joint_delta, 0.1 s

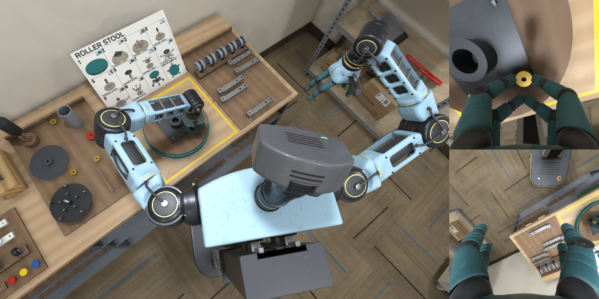R joints 116 71 -82 113 -68 115 138, 376 -304 1192, 0 0 -100, 0 100 0, 112, tips 19 -66 131, 19 66 131, -19 66 131, -19 -66 131. L joints 89 35 -115 98 -95 64 -16, 457 136 850, 1 0 -100, 16 -99 0, 20, tips 19 17 131, 19 -18 131, -19 -6 127, -19 6 127. Torso joints 732. Base. Camera -24 165 1861, 33 -14 -93, -16 -98 9

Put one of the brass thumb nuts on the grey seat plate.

R501498500497500501499500 L515510482500514488145485t500493498i500513495m500503498r500497498 T499 B500500500
